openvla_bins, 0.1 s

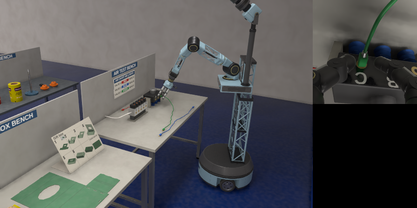R 82 -111 3320, -41 79 46, -32 35 -88, 28, tips 0 -27 175, 30 124 158, 0 25 178, -30 124 157. Base. Camera 1247, 2 -93 -37

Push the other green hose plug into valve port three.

134 128 117 128 125 127 47 128 128 128 128 128 128 128 128 128 128 128 128 128 128 128
